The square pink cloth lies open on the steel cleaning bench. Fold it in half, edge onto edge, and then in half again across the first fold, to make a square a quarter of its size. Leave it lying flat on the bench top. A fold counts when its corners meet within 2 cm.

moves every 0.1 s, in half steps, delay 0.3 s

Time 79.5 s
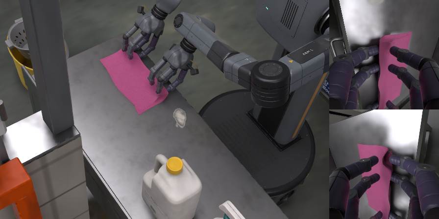C555 R497897589452582469568558545023t522479676i522521676m478521676r478479676e552807708 L523897551452582468432442455025t522522675i522478676m478478675r478522675e595801484

R511494506i500504500m500503500r500497500 L511494506t500504500i500496500m500496500r500504500
R518488511t500496500i500504500m500504500r500496500 L516488511t500504500i500496500m500496500r500504500
R521482514i500504500m500504500r500496500 L521480514t500504500i500495500m500496500r500504500
R523472516t500495500i500505500m500506500r500494500 L523472516t500504500i500495500m500495500r500505500
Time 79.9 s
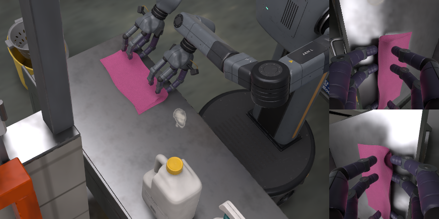C555 R498897590452582469568558545029t522476676i522524676m478524676r478476676e553807708 L524897552452582468432442455029t522524676i522476676m478476676r478524675e595800484

R523464514500498500500m500504500r500496500 L523464514t500504500i500496500
R513462504504492499500t500497500i500504500m500504500r500496500 L522456506504500497500t500504500i500496500m500496500r500504500
R505464493508484498500t500497500i500504500m500503500r500497500 L519452494505500493500t500504500i500496500m500496500r500504500
R502466487512476498500 L518452488506500491500t500504500i500496500m500496500r500504500
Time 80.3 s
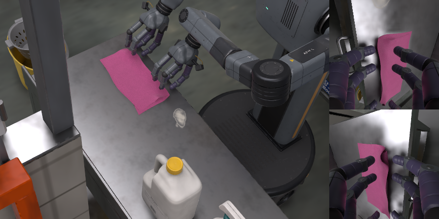C555 R503892593452582469568558545039t522471676i522529676m478529676r478471676e562808713 L529892555452582468432442455040t522530676i522471676m478471676r478529676e595798483

R501464485513470495500t500497500i500503500m500503500r500497500 L518454488506500491500t500504500i500496500m500496500r500504500e524476477
R499464486513468495500 L520454488506500489500t500503500i500496500m500496500r500504500
R499466486514466497500t500498500i500502500m500503500r500497500e479502488 L522454488508500488500t500504500i500496500m500496500r500504500
R499468482514466497500e473502485 L523456483508500488500i500496500m500496500r500504500
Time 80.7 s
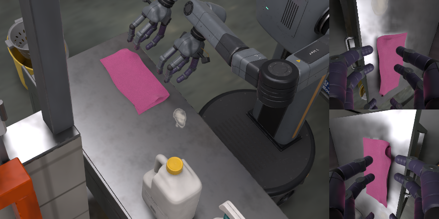C555 R504884591457584468561553559047t522467676i522533676m478532676r478468676e561807713 L533881554456585471429447453049t522535676i522466676m478466676r478534676e601793478

R495468476514468497500t500498500i500502500m500502500r500498500e464500481 L524458479508500488500t500504500i500496500m500496500r500504500
R495472474514468497500 L526460477508500488500t500503500i500496500m500496500r500504500
R497474472514468497500t500497500i500503500m500502500r500498500 L530464474506500489500t500504500i500496500m500496500r500504500
R494476469516468497500 L532468474506500489500t500503500i500496500m500496500r500504500
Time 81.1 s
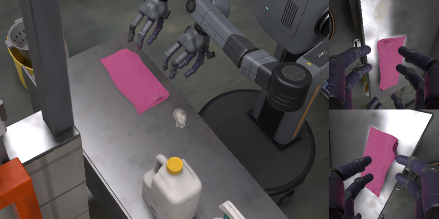C555 R504876588468589467545545577051t522465676i522535676m478535676r478465676e555807710 L538871551463590476425456450058t522539676i522461676m478462676r478539676e608790472

R492480467516468497500t500497500i500503500m500503500r500497500 L531472472508498488500t500504500i500496500m500496500r500504500
R491484465514468497500 L532476467508498488500t500503500i500496500m500496500r500504500
R489486463514468497500t500498500i500502500m500503500r500497500 L532478465508500488500t500504500i500496500m500496500r500504500
R489486463514468497500i500502500 L534480463508500488500t500504500i500496500m500496500r500504500
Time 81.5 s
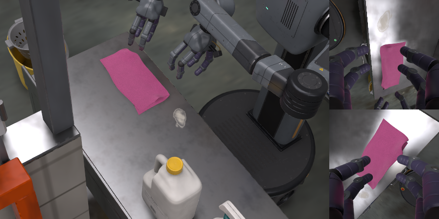C555 R503871582478593471525534591057t522462676i522538676m478537676r478463676e544804702 L545864545471594481422465448067t522543676i522457676m478457676r478543676e617789465

R491488465514468497500t500498500i500503500m500503500r500497500 L534482463506500489500t500504500i500496500m500496500r500504500
R491490465514466497500 L534484463506500489500t500503500i500496500m500496500r500504500
R489492463514466497500t500497500i500503500m500503500r500497500 L534486463508500486500t500504500i500496500m500496500r500504500
R488494461514468497500m500502500 L534486463508500486500i500496500m500496500r500504500
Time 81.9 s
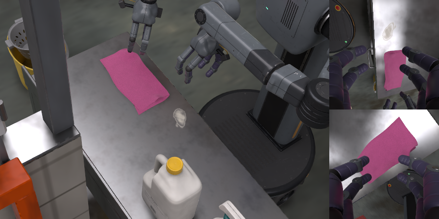C555 R501868574487596477502523597061t522460676i522540676m478540676r478460676e532802691 L553859537479597487420475446076t522548676i522452676m478453676r478548676e628790458

R489494463516468497500t500497500i500502500m500502500r500498500 L534488463508500488500t500504500i500496500m500496500r500504500e551500482
R490494467516468497500 L530490466508500488500t500504500i500496500m500496500r500504500
R492494471514468497500t500498500i500502500m500502500r500498500 L527492470506500489500m500496500r500504500
R493496477514468499500i500502500m500502500e476488448 L522494475506500489500t500503500i500496500m500496500r500504500
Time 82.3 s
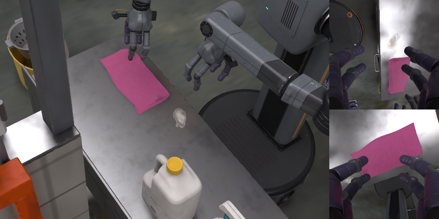C555 R499867566494599485477513596067t522457676i522543676m478543676r478457676e523799678 L560856530488599492418485445085t522552676i522448676m478448676r478552676e639791454

R493498483512470500500e481486453 L517494480506500489500
R496498489508482498500 L508496490505500493500i500498500
Lt500501500
hold
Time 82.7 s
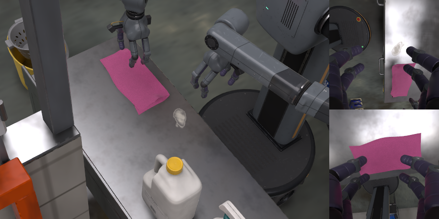C555 R497865561498600496454503589070t522455676i522544676m478544676r478456676e517797667 L566854523496600497417495445093t522556676i522444676m478443676r478557676e646792452

hold
hold
R499500496502494500500t500498500i500502500m500502500r500498500 L503500493502498498500t500502500i500498500m500498500r500502500
R499498494504488499500 L506500491503498495500
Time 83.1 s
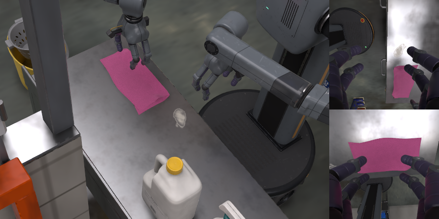C555 R497865560499600498449501586071t522455676i522545676m478545676r478456676e516796665 L567854523498600499417498445095t522557676i522443676m478443676r478557676e646792452

L505500493t500502500i500498500m500498500
R500498498
hold
hold
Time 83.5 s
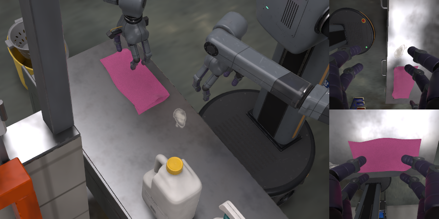C555 R497865559500600500445500583074t522454676i522546676m478546676r478454676e516796664 L568854522500600500417500444098t522559676i522441676m478441676r478559676e647793451

R496502509499506496500
R489502516498516492500
R483504528498524488500
R478504535497530484500
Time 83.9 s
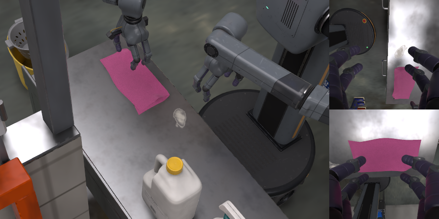C555 R497865559500600500445500584074t522453676i522546676m478546676r478454676e516796664 L568854522500600500417500444099t522559676i522441676m478441676r478559676e647793451

R473506542497532482500
R472506544497532482500
R474508544497532484500
R474510544499532484500
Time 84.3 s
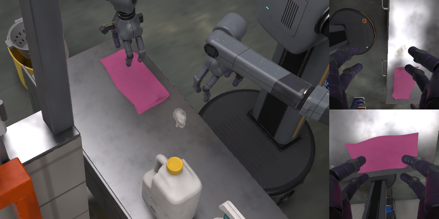C555 R493866566510599497463507593074t522453676i522546676m478546676r478454676e518799670 L568854521500600500417500444099t522559676i522441676m478441676r478559676e647793451

R474514544499532484500
R474514544497532484500
R476516543497532482500
R478520543497532482500
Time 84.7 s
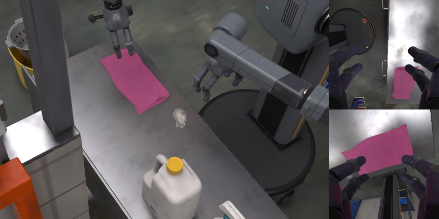C555 R488868575521597491488512599074t522453676i522546676m478546676r478454676e522801677 L568854521500600500417500444099t522559676i522441676m478441676r478559676e647793451

R480524543497532484500
R481526540499532484500
R481528540499532484500
R483532538497532484500
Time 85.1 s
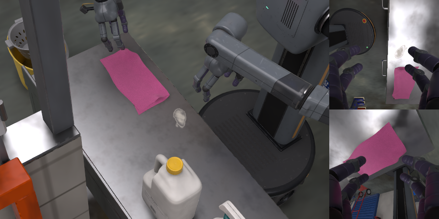C555 R483872585530594482514514598074t522453676i522546676m478546676r478454676e526804683 L568854521500600500417500444099t522559676i522441676m478441676r478559676e647793451

R484534536497532484500
R486536535497532482500
R488538535497532482500
R490540532497532484500
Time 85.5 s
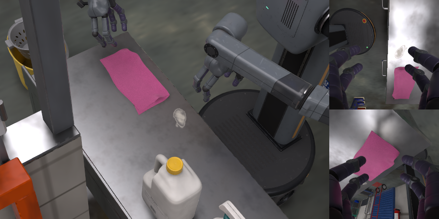C555 R479878593536589472540512591074t522453676i522546676m478546676r478454676e529806687 L568854521500600500417500444099t522559676i522441676m478441676r478559676e647793451

R491536528497534484500
R493530526497534484500
R494526522497532484500
R495522517497530484500
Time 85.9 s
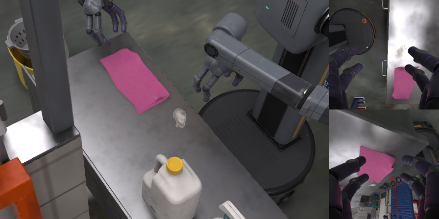C555 R477887600539583461562507578074t522453676i522546676m478546676r478454676e532808691 L568854521500600500417500444099t522559676i522441676m478441676r478559676e647793451

R498516511498524488500
R498510509498516492500
R499504504499508496500
hold
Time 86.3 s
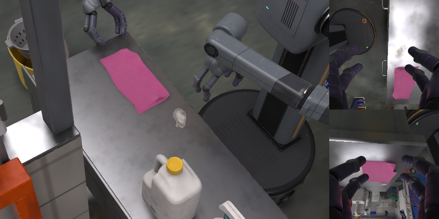C555 R475892604538578450579500561074t522453676i522546676m478546676r478454676e535808694 L568854521500600500417500444099t522559676i522441676m478441676r478559676e647793451

hold
hold
hold
R508496486t500503500i500498500m500498500r500502500
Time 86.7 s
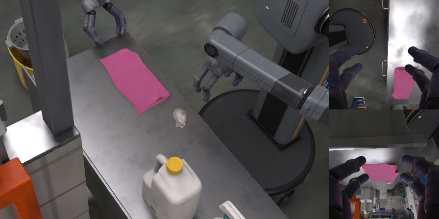C555 R475893605537577448582498557074t522453676i522546676m478546676r478454676e535808694 L568854521500600500417500444099t522559676i522441676m478441676r478559676e647793451

R515492471t500504500i500493499m500493499r500507499
R519490460t500503500i500497500m500497500r500503500
R522492455t500505499i500493499m500493499r500507499
R521500453500502500500t500514498i500482497m500482497r500518497
R520506455t500505500i500495500m500495500r500505500
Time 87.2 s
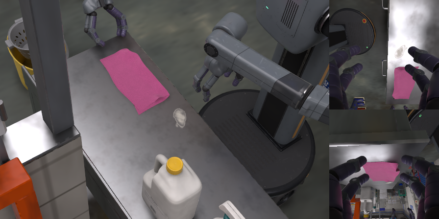C555 R477892600537577448582499557067t522456676i522543676m478543676r478458676e535808694 L568854522500600500417500444099t522559676i522441676m478441676r478559676e647793451

R517512462500500500500i500499501m500499501r500501501
R512518469t500503500i500495500m500495500r500505500
R508516480t500502501i500500501m500500501r500500501
R506512489t500504500i500495499m500495499r500506499
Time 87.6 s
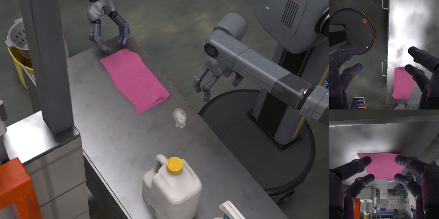C555 R481892590537577447583498556049t522465675i522533675m478533675r478468675e533809691 L568854521500600500417500444099t522559676i522441676m478441676r478559676e647793451

R503506493t500500501i500503501m500503501r500497501
Rr500497500
hold
hold
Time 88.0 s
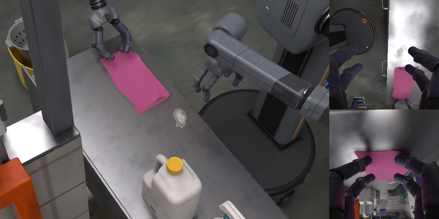C555 R483895586537577448583498556044t522467676i522531675m478531675r478470675e531810690 L568854521500600500417500444099t522559676i522441676m478441676r478559676e647793451

hold
hold
R502502500
R502502498
R502502498
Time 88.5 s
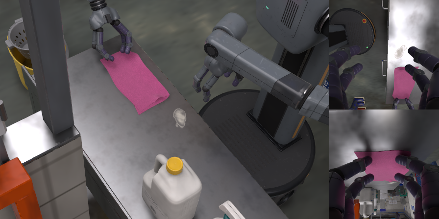C555 R483895586537577448583498556047t522467676i522533676m478533676r478466676e531810690 L568854521500600500417500444099t522559676i522441676m478441676r478559676e647793451

R502502498
R502502498
R502504498
hold
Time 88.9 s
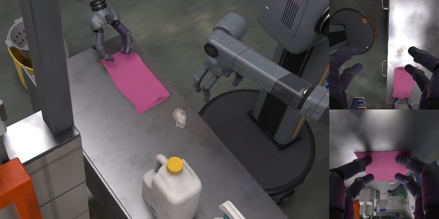C555 R483896586537577448583498556047t522467676i522533676m478533676r478466676e531810690 L568854521500600500417500444099t522559676i522441676m478441676r478559676e647793451

R502502500
Rt501499499
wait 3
R502504500t500499501i500501500
hold
